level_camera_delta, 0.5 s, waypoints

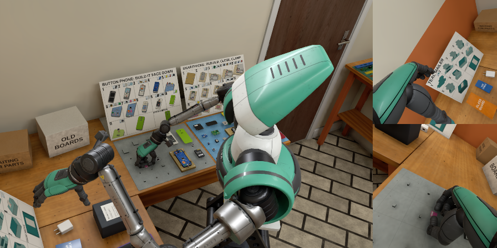R -58 1280 1170, 8 98 -16, -91 1 -41, 4, tips 18 33 106, 18 61 107, 6 43 74, -10 40 66, -21 39 60. L -243 806 600, 0 100 0, 100 0 -9, 96, tips 15 12 123, 21 -106 124, 4 -106 125, -13 -107 122, -28 -104 102. Base. Camera 2098, 7 64 76, 99 -11 0

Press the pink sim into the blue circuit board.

R501502500500500500497t500501499i500495499m500500499r500500499l500500499 L500500500 B500500500
